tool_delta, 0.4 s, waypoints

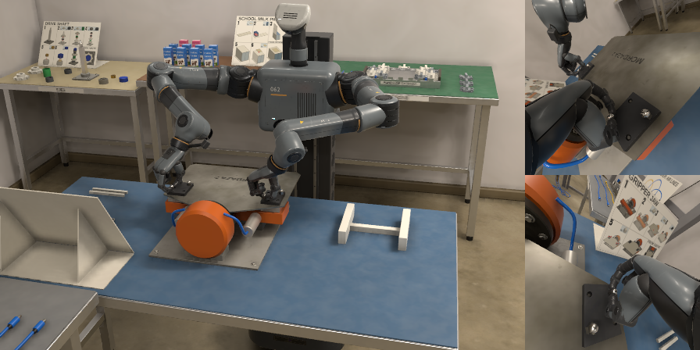R -323 872 1815, 0 100 2, -75 1 -66, 1, tips 16 32 107, 25 54 109, 6 45 64, -13 42 57. L -22 871 1730, 0 100 -1, 86 0 -50, 1, tips 16 -33 107, 25 -56 109, 6 -45 63, -14 -42 57. Base. Camera 990, -1 41 91, 100 3 0

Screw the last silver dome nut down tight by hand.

R497497500499500569499t502509496i499492495m500500500r500500500 L500499500500501537499t502491496i499509495m500500500r500500500 B500500499
